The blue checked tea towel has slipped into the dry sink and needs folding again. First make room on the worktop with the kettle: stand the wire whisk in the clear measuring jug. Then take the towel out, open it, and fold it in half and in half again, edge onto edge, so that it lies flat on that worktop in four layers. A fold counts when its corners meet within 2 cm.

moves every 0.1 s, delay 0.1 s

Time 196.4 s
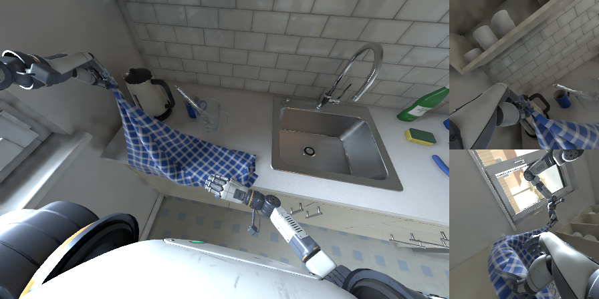C557 R490650298435556552433426496070t515504624i521589625m504589625r487590621l472591609e564609225 L416569349516592535481537409000t515453624i528450626m503451626r487453622l472451609e389559250 E511558

R500490496499499505500
R500491496499499505500
R501492496499499505500
R501495498e504499500
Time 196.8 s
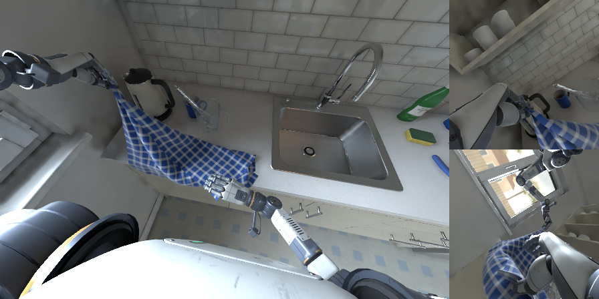C557 R490645296430552550439421497070t515504624i521589625m504589625r487590621l472591609e564609224 L416569349516592535481537409000t515453624i528450626m503451626r487453622l472451609e389559250 E511558

R500498500
hold
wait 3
Rt500502500i500498500m500499500r500498500l500499500
R500501499t500506500i500494500m500495500r500495500l500494501
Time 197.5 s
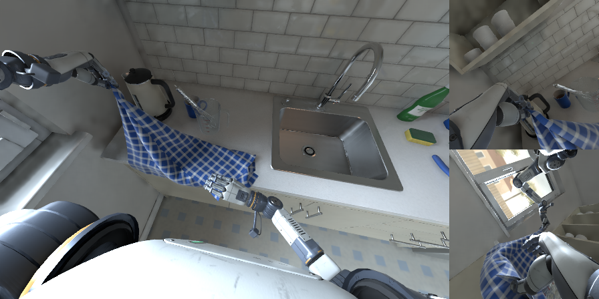C557 R490644296429550549441419497070t515504624i521589625m504589625r487590621l472591609e565609224 L416569349516592535481537409000t515453624i528450626m503451626r487453622l472451609e389559250 E511558

R500503499r500495500l500494501
R500503499t500505500i500494500m500495500r500495500l500494500
R499503500t500505500i500495500m500495500r500495500l500496500
R499503500t500505500i500495500m500495500r500495500l500496500
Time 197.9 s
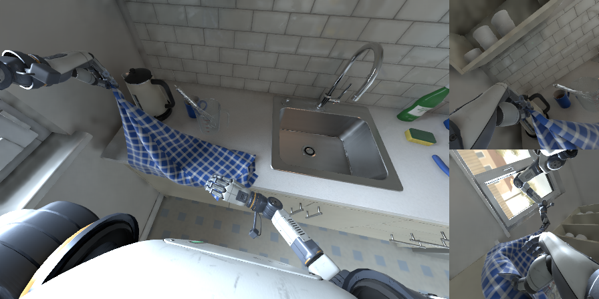C557 R490645295429550549441419497058t515510624i521583625m504584625r488584621l473584609e565609224 L416569349516592535481537409000t515453624i528450626m503451626r487453622l472451609e389559250 E511558

R500502499i500495500m500495500r500495500l500495500
R500502499t500504500i500495500m500495500r500495500
R500503499t500504500i500495500m500495500r500495500l500496500
R500503500t500504500i500495500m500495500r500495500l500496500
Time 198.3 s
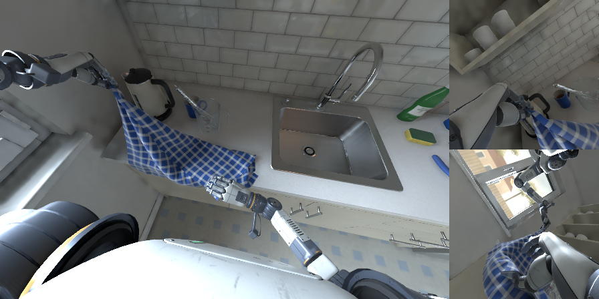C557 R490646295429550549441419497047t515515624i521577625m504578625r488578621l473578609e564609224 L416569349516592535481537409000t515453624i528450626m503451626r487453622l472451609e389559250 E511558

R500502500t500504500i500495500m500495500r500495500l500495500
R500501500t500504500i500496500m500495500r500495500l500496500
Rt500504500i500496500m500495500r500495500l500495500
Rt500504500i500496500m500495500r500495500l500495500
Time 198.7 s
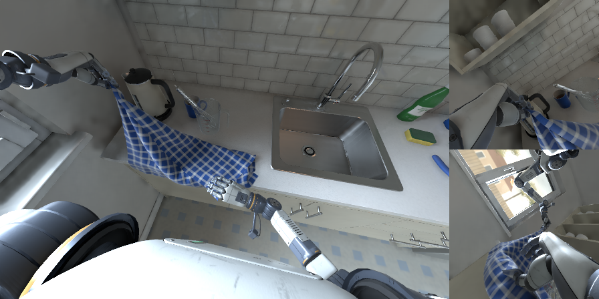C557 R490647295429550549441419497036t515519624i521571625m504571625r488572621l472573609e564609224 L416569349516592535481537409000t515453624i528450626m503451626r487453622l472451609e389559250 E511558

Rt500504500i500496500m500495500r500495500l500495500
Rt500504500i500496500m500495500r500495500l500495500
Rt500504500i500496500m500495500r500495500l500495500
Rt500505500i500496500m500495500r500495500l500495500
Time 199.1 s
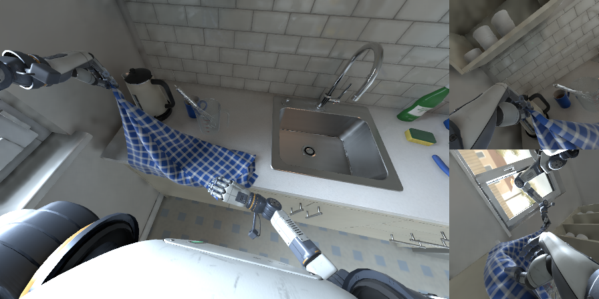C557 R490647295429550549441419497025t515524624i521565625m504565625r488565621l472566609e564609224 L416569349516592535481537409000t515453624i528450626m503451626r487453622l472451609e389559250 E511558

Rt500505500i500496500m500495500r500495500l500495500
Rt500505500i500496500m500495500r500495500l500495500
Rt500505500i500496500m500495500r500495500l500494500
Rt500505500i500495500m500495500r500495500l500494500
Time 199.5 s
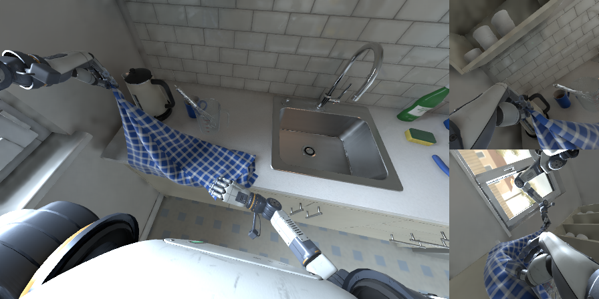C557 R490647295429550549441419497016t515529624i521561625m504559625r488559621l472561609e564609224 L416569349516592535481537409000t515453624i528450626m503451626r487453622l472451609e389559250 E511558

Rt500505500i500495500m500495500r500495500l500494500
Rt500505500i500495500m500495500r500495500l500494500
Rt500505500i500495500m500495500r500495500l500494500
Rt500505500i500495500m500494500r500495500l501495500
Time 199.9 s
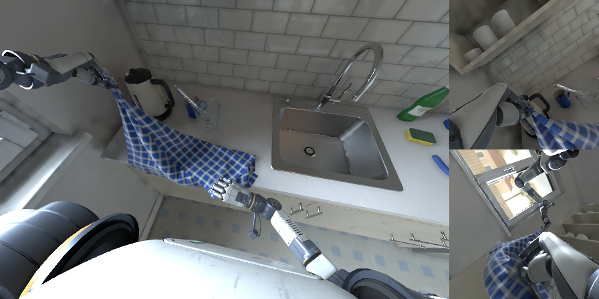C557 R490647295429550549441419497002t515536624i521555625m504552626r488553622l472552610e564609224 L416569349516592535481537409000t515453624i528450626m503451626r487453622l472451609e389559250 E511558

Rt500505500i500495500m500494500r500495500
Rt499505500i500495500r500496500
Rt500507499i500494498
Rt500508499
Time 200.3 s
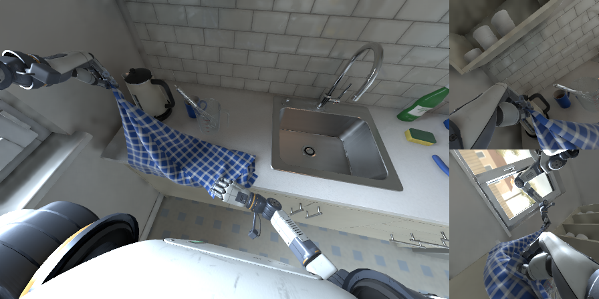C557 R490647295429550549441419497000t515537626i522552626m504549627r487548622l473549610e564609224 L416569349516592535481537409000t515453624i528450626m503451626r487453622l472451609e389559250 E511558

Rt500511497i499494498m500496498
Rt502521492i498490496m501494496
Rt503530487i498485494m501492495
Rt504531486i498484493
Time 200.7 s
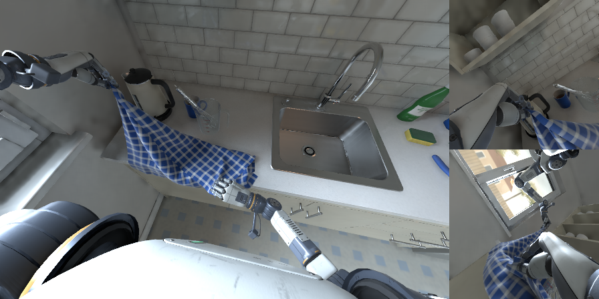C557 R490647295429550549441419497000t515539625i521550626m504547626r488547622l473549609e564609224 L416569349516592535481537409000t515453624i528450626m503451626r487453622l472451609e389559250 E511558

Rt504530487
hold
hold
hold
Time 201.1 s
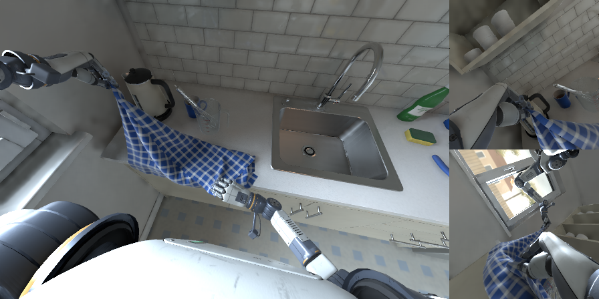C557 R490647295429550549441419497000t514540625i521550625m504548626r488547622l473549609e564609224 L416569349516592535481537409000t515453624i528450626m503451626r487453622l472451609e389559250 E511558

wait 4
R503490502498501500500 L499495499
R507478504495502501500 L498490499
R510467506492503501500 L498486498
R512461508491503502500e529488499 L497483497
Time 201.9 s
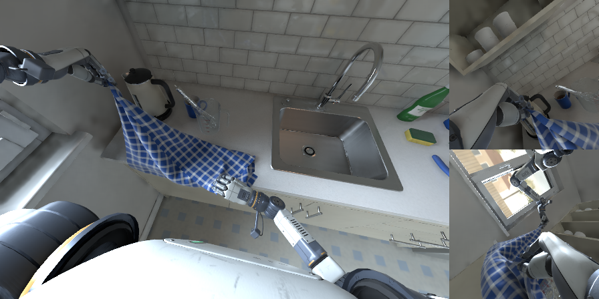C557 R492641296429552548442419503000t514540625i521550625m504548626r488547622l473549609e567608223 L415566349516592535481537409000t515453624i528450626m503451626r487453622l472451609e389559251 E511558

R515459508491503502500 L496481497
R517459509490503502500 L497481497
R519461509490504502500 L497481495
R520462509490504502500 L496481495
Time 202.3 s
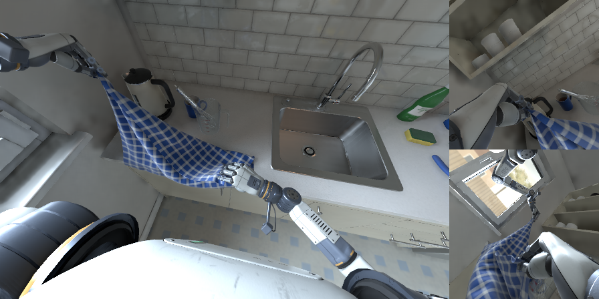C557 R499623300430557543444419518000t514540625i521550625m504548626r488547622l473549609e580602223 L414558347516592535481537409000t515453624i528450626m503451626r487453622l472451609e388557252 E511558

R520461509490503502500e533473512 L496481495
R521461510490503502500e533469514 L497481495
R521462509490504502500e530467512 L497482494
R520462507490504501500 L497482494
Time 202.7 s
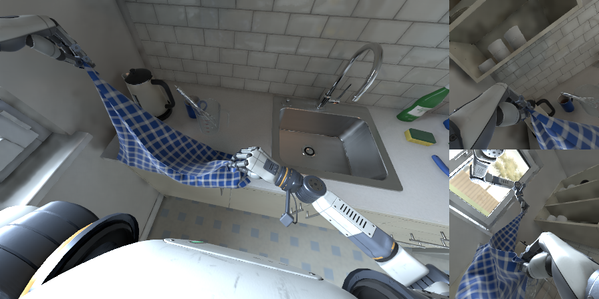C557 R508606304431562538447422533000t514540625i521550626m504548626r488547622l473549609e594591228 L412550345516592535481537409000t515453624i528450626m503451626r487453622l472451609e388555254 E511558

R520462506491503501500 L497482495
R521461506491503502500 L497483495
R520461505491503502500 L497485495
R520461503491503501500 L497486495
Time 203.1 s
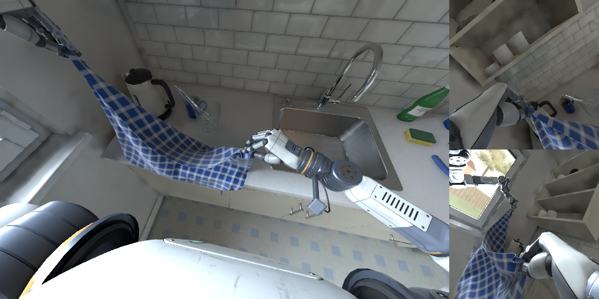C557 R518589306432565533451426546000t515541625i521550626m504548626r488547622l473549609e606574231 L411543343516592535481537409000t515453624i528450626m503451626r487453622l472451609e388553255 E511558

R520461502492503501500 L497486495
R519461501492503501500 L497487495
R519461500492502502500 L497488495
R520461500493502502500 L497488495
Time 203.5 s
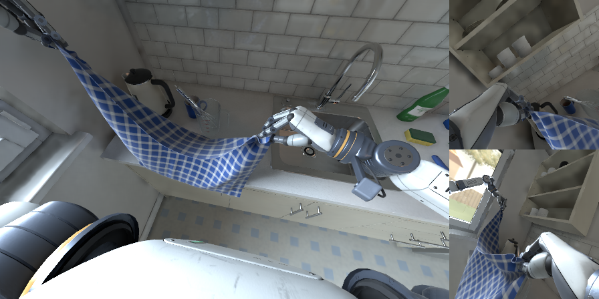C557 R526571307432568528455432557000t515541625i521550626m504548626r488547622l473549609e612557230 L409537341516592535481538409000t515453624i528450626m503451626r487453622l472451609e388550257 E511558

R520461500493503501500 L497488495
R519461499492503501500 L498489495
R519461499492503501500 L498489495
R520460500493503501500 L497489495
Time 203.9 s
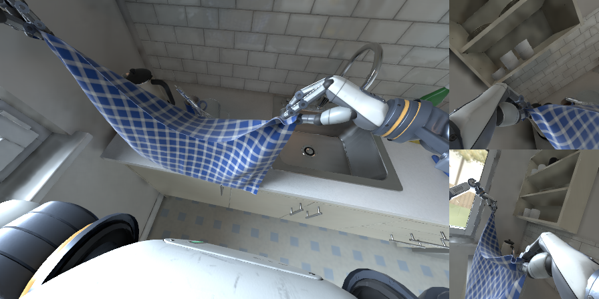C557 R536552306432570522459438567000t515541625i521550626m504548626r488547622l473549609e613546224 L408531338516592535481537409000t515453624i528450626m503451626r487453622l472451609e388548259 E511558

R520461500493502501500 L498488495
R520461500493502501500 L498489495
R520460500493503501500 L497489495
R518462499493503501500 L497489495
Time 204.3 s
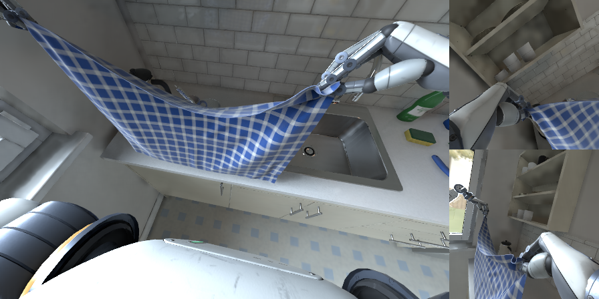C557 R544536306431570518462444574000t515541625i521550626m504548626r488547622l473549609e613545225 L407527336516592535481538409000t515453624i528450626m503451626r487453622l472451609e388546260 E511558

R515469499494502501500 L498491496
R511477500495502501500 L499493498
R506487500
hold
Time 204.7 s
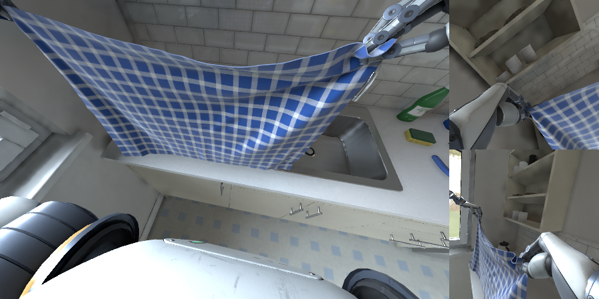C557 R550524305431571515466450579000t515541625i522550626m504548626r488547622l473549609e613545231 L406523335516592535481537409000t515453624i528450626m503451626r487453622l472451609e388544261 E511558

hold
hold
E503498
E517491
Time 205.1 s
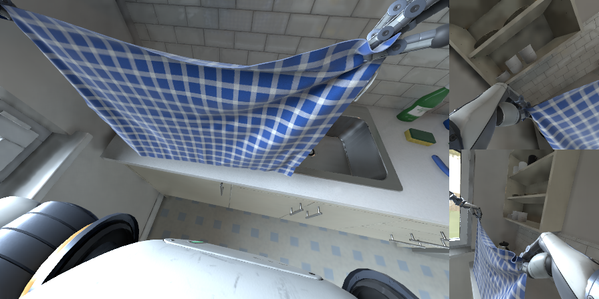C557 R550524305431571515466450579000t515541625i522550626m504548626r488547622l473549609e613545232 L406523335516592535481537409000t515453624i528450626m503451626r487453622l472451609e388544261 E511558

E535481
E545476
E537480
hold
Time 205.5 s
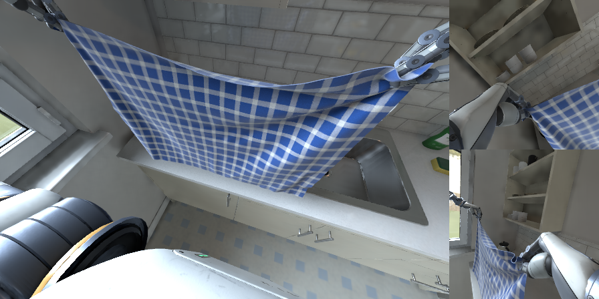C553 R561525295434571525479450584000t515541625i522550626m504548626r488547622l473549609e611546212 L423525347521592532467537413000t515453624i528450626m503451626r487453622l472451609e394545277 E520553

hold
hold
hold
hold
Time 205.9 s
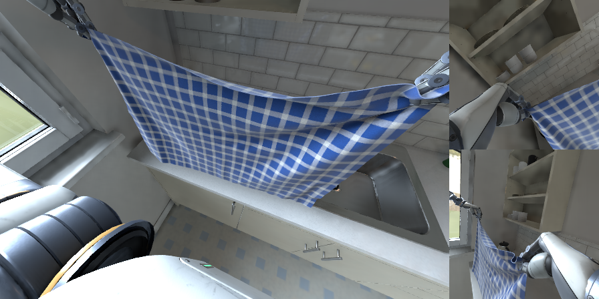C552 R563525293435571527481450584000t515541625i522550626m504548626r488547622l473549609e610546209 L427525349522592531464537415000t515453624i528450626m503451626r487453622l472451609e396546280 E522552

hold
hold
hold
hold
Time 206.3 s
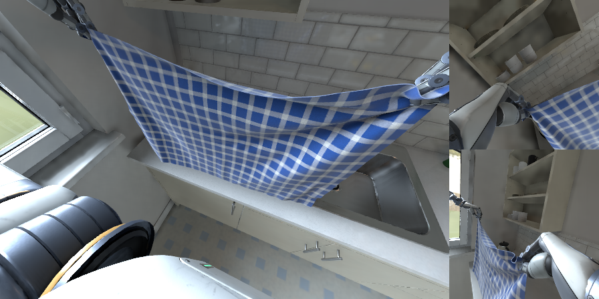C552 R563525292435571528481450584000t515541625i522550626m504548626r488547622l473549609e610546209 L427525349522592531464537415000t515453624i528450626m503451626r487453622l472451609e396546280 E522552

hold
hold
hold
hold
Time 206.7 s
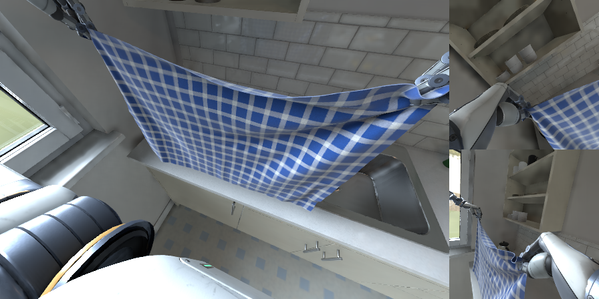C552 R563525292435571528481450584000t515541625i522550626m504548626r488547622l473549609e610546209 L427525349522592531464537415000t515453624i528450626m503451626r487453622l472451609e396546280 E522552

hold
hold
hold
hold
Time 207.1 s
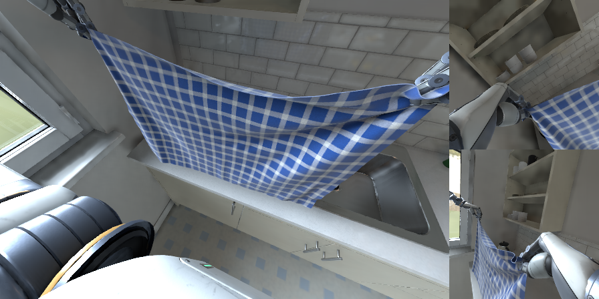C552 R563525292435571528481450584000t515541625i522550626m504548626r488547622l473549609e610546209 L427525349522592531464537415000t515453624i528450626m503451626r487453622l472451609e396546280 E522552

hold
hold
hold
hold
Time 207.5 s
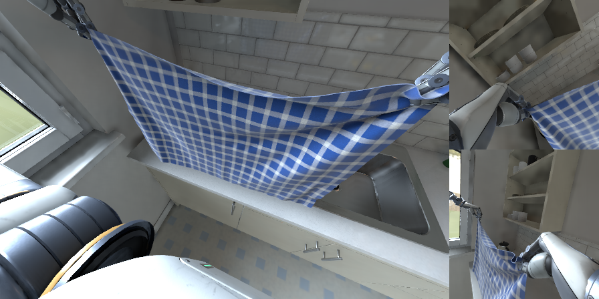C552 R563525292435571528481450584000t515541625i522550626m504548626r488547622l473549609e610546209 L427525349522592531464537415000t515453624i528450626m503451626r487453622l472451609e396546280 E522552

hold
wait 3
R494503492 L492502492500499499500
R487508483 L484505483
R480513475 L477509475500500500500
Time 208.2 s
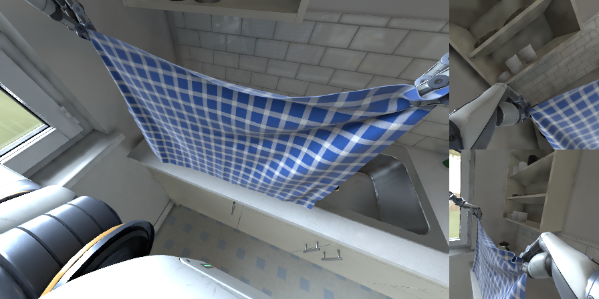C552 R562526291435571528481450585000t515541625i522550626m504548626r488547622l473549609e610546207 L426526348522592531465537414000t515453624i528450626m503451626r487453622l472451609e395547279 E522552

R478518472500499500500 L475514473
R483528477e483487457 L480524478
R488537484 L486534484499500500500
R494541491 L493540492
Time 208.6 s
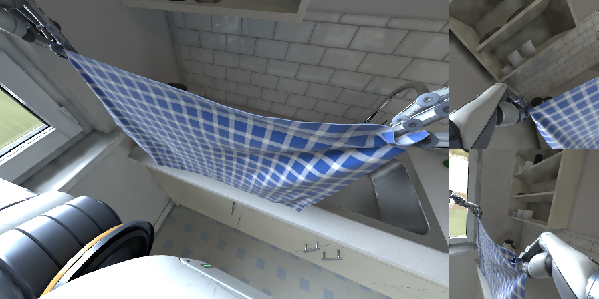C552 R553535281435571527481450584000t515541625i522550626m504548626r488547622l473549609e604541189 L416532337522592532465538414000t515453624i528450626m503451626r487453622l472451609e394556273 E522552

R499542498 L498542499
R503541506 L503541507
R506537515 L506537516
R511528526 L511528527
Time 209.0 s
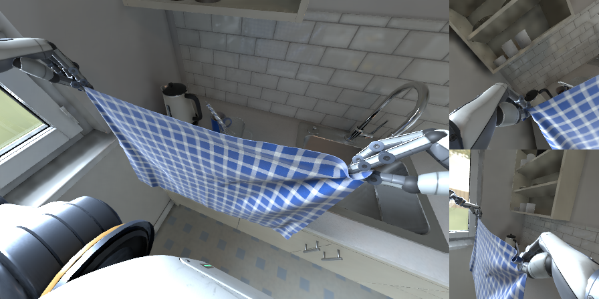C552 R552553280435570527481450584000t515541625i522550626m504548626r488547622l473549609e601540182 L415550336523592531465537414000t515453624i528450626m503451626r487453622l472451609e395568263 E522552

R514518535 L514517535e499495508
R515511537 L515511537e499490516
R515508536 L514508536
R514507533 L513506533
